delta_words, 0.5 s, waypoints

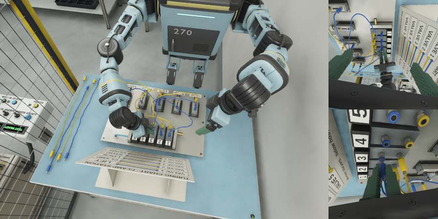R -55 814 370, 52 85 12, -21 -1 98, 11. L 149 566 305, -35 93 14, -40 -1 -92, 110. Base. Camera 911, 1 86 51, 100 -1 0

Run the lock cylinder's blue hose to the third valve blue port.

R left 1 down 7 near 1 tipaway 0 close 11 L right 0 tipaway 0 B500500500
